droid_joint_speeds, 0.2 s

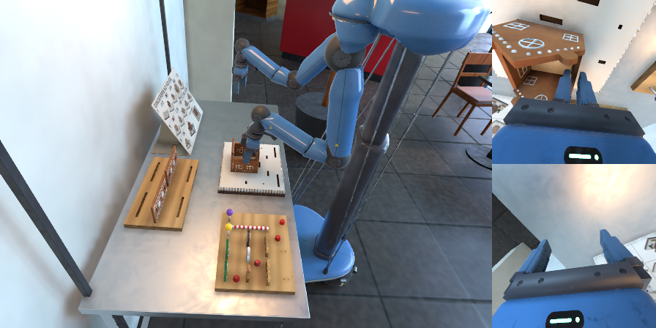R joints 4 28 88 0 -115 -4, 584 -255 184, 0 0 -100, 0 100 0, 94. L joints -2 -18 129 -4 -101 23, 351 220 112, 17 6 -98, -37 93 -1, 16. Torso joints 786. Base. Camera 58 1104 872, 24 -72 -65, -93 -37 7

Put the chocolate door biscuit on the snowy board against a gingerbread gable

[0.00, 0.00, -0.01, 0.00, 0.00, 0.00, 0.00, 0.09, 0.04, 0.29, 0.01, -0.33, -0.11, 0.72, 0.000, 0.000, 0.000, 0.00]
